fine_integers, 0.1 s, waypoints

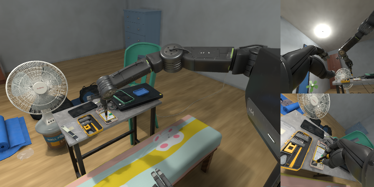R 682 -274 102, -3 -4 -100, 47 -88 2, 6, tips 12 30 104, 20 48 105, 5 49 105, -8 36 46, -19 35 42. L 399 83 110, 53 -82 -19, -42 -7 -90, 41, tips 12 -13 105, 20 -66 106, 5 -66 105, -8 -34 55, -18 -33 50. Camera 416 414 602, 11 -86 -50, -99 -12 0
68214,-27397,10201,30170,7536,-579,624,1247,2975,10402,1965,4782,10488,535,4936,10502,-811,3604,4637,-1854,3476,4226,39868,8269,10957,-10992,20639,-19310,4075,1238,-1261,10472,1984,-6576,10553,512,-6615,10517,-840,-3387,5522,-1798,-3305,4969

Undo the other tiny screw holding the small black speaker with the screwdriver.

68156,-27375,9687,30168,7536,-581,0,1459,4234,9978,1802,3977,10226,512,4191,10144,-829,3442,4799,-1833,3478,4221,39905,8274,10960,-10951,20677,-19221,4076,1244,-1270,10474,1982,-6581,10551,509,-6620,10513,-844,-3366,5516,-1751,-3311,4891
